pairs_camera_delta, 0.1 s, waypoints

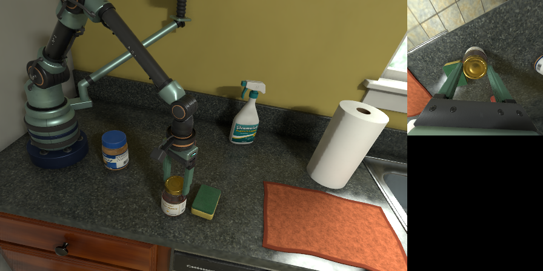R -74 129 646, -14 81 57, -79 -44 43, 58. Camera 583, 13 -81 -57

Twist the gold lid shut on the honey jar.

position x=+0 y=+2 z=+1 rotation rx=-2.5 ry=+14.5 rz=+10.2 grip=-10
